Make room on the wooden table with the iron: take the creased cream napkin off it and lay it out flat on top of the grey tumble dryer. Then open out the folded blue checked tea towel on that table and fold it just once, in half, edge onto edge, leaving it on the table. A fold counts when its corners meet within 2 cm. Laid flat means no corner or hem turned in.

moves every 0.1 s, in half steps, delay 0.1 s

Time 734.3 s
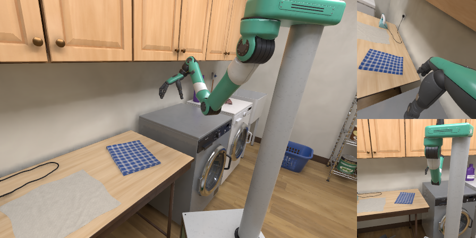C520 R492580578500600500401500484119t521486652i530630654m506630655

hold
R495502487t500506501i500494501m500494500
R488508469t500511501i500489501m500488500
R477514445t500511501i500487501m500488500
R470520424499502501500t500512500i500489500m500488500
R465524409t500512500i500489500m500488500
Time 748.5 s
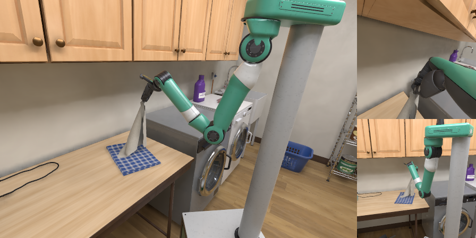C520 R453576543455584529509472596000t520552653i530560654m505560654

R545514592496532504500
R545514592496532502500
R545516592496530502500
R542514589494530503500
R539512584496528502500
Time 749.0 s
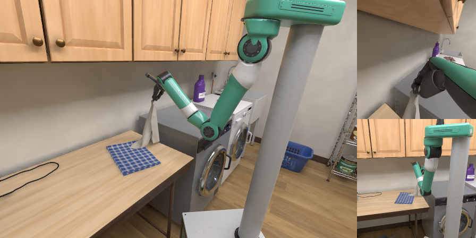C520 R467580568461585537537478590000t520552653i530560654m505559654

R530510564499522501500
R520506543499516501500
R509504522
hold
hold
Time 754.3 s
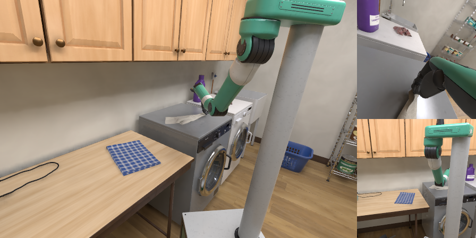C520 R569623641499599513585494552000t520552653i530560654m505559654

R584504519501508499500
R584502519501506499500
R583504517501506499500
R583504520501508499500
R583504520500508497500
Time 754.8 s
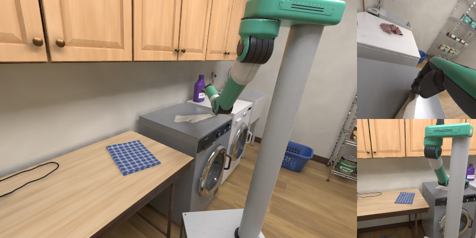C520 R593625646501599514588493546000t520552653i530560654m505559654

R583502520500506497500
R581502519501506499500
R583502517501508499500
R577502515
R571502515
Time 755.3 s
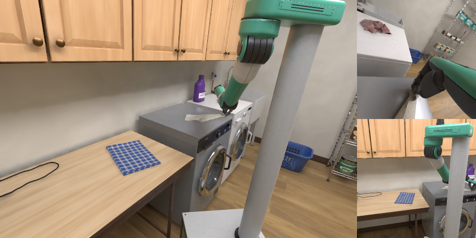C520 R616626651502599513591492540000t520552653i530560654m504559654

R567502511500500497500
R564500511
R563500510
R561498511t506533485
R551500510500500497500
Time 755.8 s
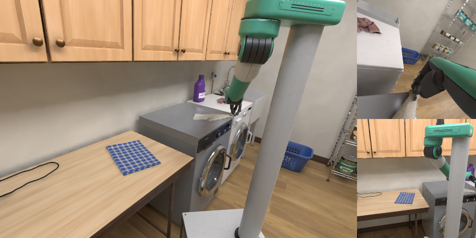C520 R635626654503599513591492540000t520552653i530560654m504560654

R540500507
R521500504
hold
hold
hold
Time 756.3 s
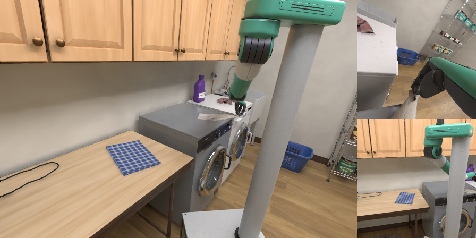C520 R642626655505599513591491540000t520552653i530560654m504560654

Rt505527488i498483492m502494496
Rt503506496i500502500m501510500
Rt502481500i501524501m500527501
Rt502475502i500529501m501531501
Rt502474502i499526500m501524500
Rt500483500i498515499m501511500
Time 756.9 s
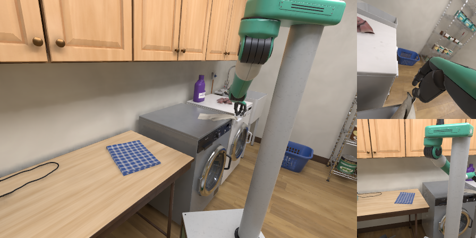C520 R642626655505599513591490540030t522535654i531584656m505587655

Rm500503500
hold
hold
hold
hold
hold
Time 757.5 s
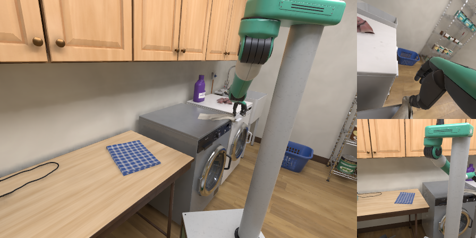C520 R642626655505599513591491540050t522523653i530593654m506594655

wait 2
R500478500
R497456500
R487436496
R474430492500498500500
R469444492500488500500
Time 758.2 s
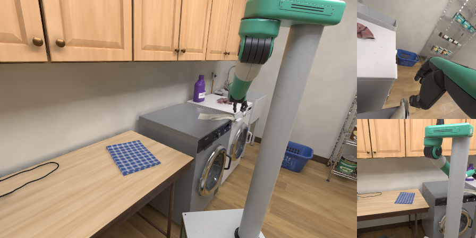C520 R639613654505599514591490541050t522523653i529594654m506594655

R466472492497478500500
R466488492496472499500
R464496491496468499500
R459500491497466500500
R452500490499466499500
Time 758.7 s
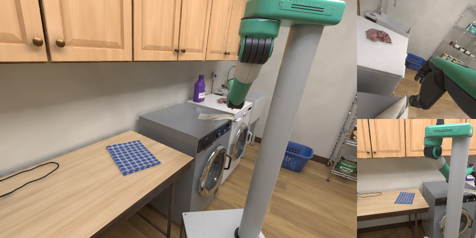C520 R629609652502599512576491564050t522523653i530594654m506594655

R447502486499466499500
R447504486497466500500
R447504489497466500500
R446502487497466500500
R446502487496466499500
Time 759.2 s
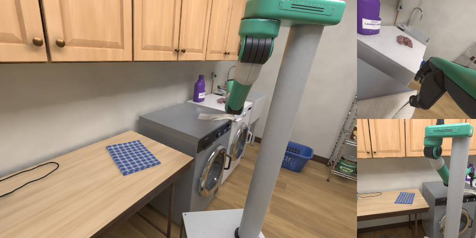C520 R613610649500599510551491586050t522523653i530594654m506594655

R446502487496466499500
R446502487497466500500
R447504486497466500500
R447502489497466500500
R447502489497466500500
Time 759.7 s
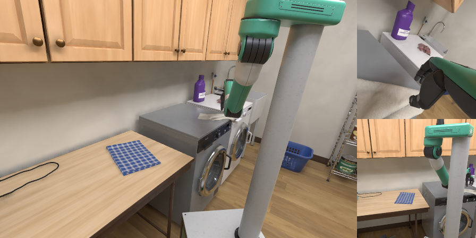C520 R598611645500600507520493598050t522523653i530594654m506594655

R447502486497466500500
R447504486497466500500
R446504487497466500500
R445502489497466500500
R446502487497466500500
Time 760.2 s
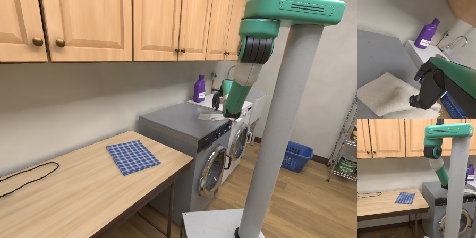C520 R583612642499600504487495599050t522523653i529594654m506594655

R447502489497466500500
R446502487496466499500
R446502487496468499500
R449502487497468500500
R453502489497470500500
